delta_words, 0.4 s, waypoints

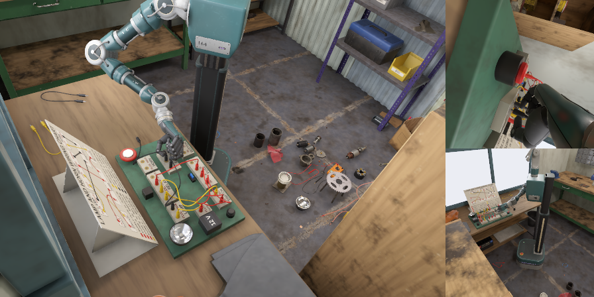R -81 950 779, -30 39 -87, 94 1 -33, 9, tips 18 30 106, 18 64 108, 7 43 71, -10 40 62, -22 40 57. Base. Camera 1791, 10 74 67, 99 -14 0

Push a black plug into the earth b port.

R up 3 near 5 tipaway 6 tipright 2 open 1t500500500i500500500m500500502r500500504l500500502 B500500500
